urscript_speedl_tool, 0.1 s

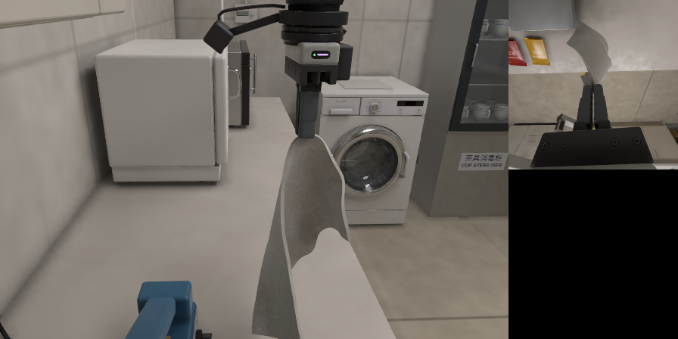R 60 130 427, 0 100 0, -15 0 99, 3. Camera 461, 1 40 92, 100 -1 0

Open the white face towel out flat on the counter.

speedl(in_tool([0.003, 0.018, 0.012, 0.00, 0.00, 1.07]), a=5)
rq_move(237)
